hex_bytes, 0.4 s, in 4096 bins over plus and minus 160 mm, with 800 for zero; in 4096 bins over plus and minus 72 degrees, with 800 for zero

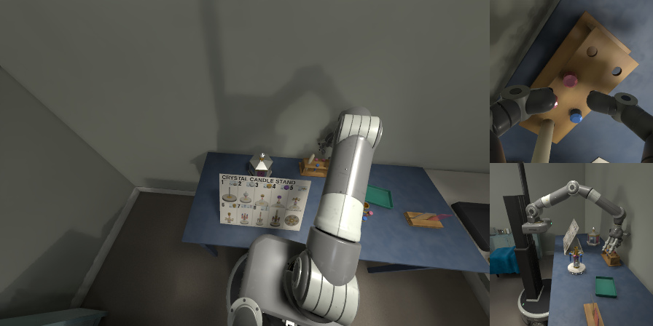R 499 779 629, 0 100 0, 49 0 -87, 31, tips 0 -28 158, 30 124 157, 0 26 160, -30 124 157. Base. Camera 905, 0 80 60, 100 0 0

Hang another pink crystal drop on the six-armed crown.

8017FE85C800800800CCA800800800800800800800800800800800800800800800
